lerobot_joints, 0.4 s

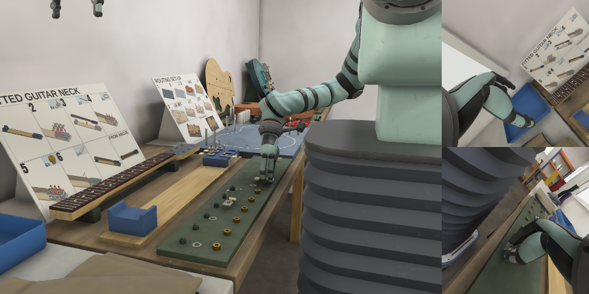R joints 12 51 -45 117 86 -65 -29, 268 -153 16, 0 0 -100, 1 100 0, 16, tips 13 22 105, 18 51 106, 3 52 105. L joints 81 75 -56 107 103 -94 80, 508 254 400, 0 0 -100, -100 0 0, 47, tips 13 2 104, 12 -80 105, 5 -36 62. Torso joints 385. Base. Camera 77 774 329, 32 -92 -24, -94 -33 0
{"right_j1.pos": 11.6, "right_j2.pos": 51.4, "right_j3.pos": -45.2, "right_j4.pos": 116.6, "right_j5.pos": 86.4, "right_j6.pos": -65.4, "right_j7.pos": -29.1, "right_grip.pos": 20, "right_thumb_x.pos": 12.6, "right_thumb_y.pos": 22.3, "right_thumb_z.pos": 104.6, "right_index_x.pos": 18.1, "right_index_y.pos": 50.7, "right_index_z.pos": 105.8, "right_middle_x.pos": 3.1, "right_middle_y.pos": 52.0, "right_middle_z.pos": 105.4, "left_j1.pos": 80.6, "left_j2.pos": 74.9, "left_j3.pos": -56.4, "left_j4.pos": 107.3, "left_j5.pos": 102.8, "left_j6.pos": -94.2, "left_j7.pos": 80.4, "left_grip.pos": 59, "left_thumb_x.pos": 12.7, "left_thumb_y.pos": 1.7, "left_thumb_z.pos": 104.3, "left_index_x.pos": 12.3, "left_index_y.pos": -80.2, "left_index_z.pos": 105.2, "left_middle_x.pos": 5.5, "left_middle_y.pos": -36.4, "left_middle_z.pos": 62.4, "t1.pos": 384.8, "forward.pos": 0.0, "left.pos": 0.0, "turn_left.pos": 0.0}

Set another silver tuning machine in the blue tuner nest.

{"right_j1.pos": 11.7, "right_j2.pos": 51.6, "right_j3.pos": -45.1, "right_j4.pos": 116.9, "right_j5.pos": 86.5, "right_j6.pos": -65.5, "right_j7.pos": -28.9, "right_grip.pos": 1, "right_thumb_x.pos": 14.4, "right_thumb_y.pos": 42.2, "right_thumb_z.pos": 98.6, "right_index_x.pos": 17.1, "right_index_y.pos": 37.7, "right_index_z.pos": 101.8, "right_middle_x.pos": 4.1, "right_middle_y.pos": 47.0, "right_middle_z.pos": 103.4, "left_j1.pos": 80.6, "left_j2.pos": 74.9, "left_j3.pos": -56.4, "left_j4.pos": 107.3, "left_j5.pos": 102.8, "left_j6.pos": -94.2, "left_j7.pos": 80.4, "left_grip.pos": 59, "left_thumb_x.pos": 12.8, "left_thumb_y.pos": 1.6, "left_thumb_z.pos": 104.4, "left_index_x.pos": 12.4, "left_index_y.pos": -79.7, "left_index_z.pos": 105.2, "left_middle_x.pos": 5.5, "left_middle_y.pos": -36.4, "left_middle_z.pos": 62.5, "t1.pos": 384.8, "forward.pos": 0.1, "left.pos": 0.1, "turn_left.pos": 0.0}
